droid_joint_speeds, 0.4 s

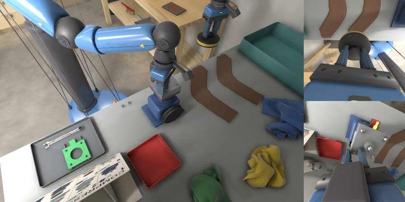R joints -13 42 64 0 -106 -168, 651 -81 1081, 0 0 -100, -2 100 0, 23. L joints 8 49 56 0 -105 135, 688 298 1107, 0 0 -100, -60 -80 0, 36. Torso joints 829. Base. Camera 827 -452 1589, -29 49 -82, 86 51 0

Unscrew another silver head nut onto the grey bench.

[0.00, 0.00, 0.00, 0.00, 0.01, 1.36, 0.75, 0.00, -0.01, 0.01, 0.00, -0.01, 0.00, 1.00, 0.000, 0.000, 0.000, 0.000]
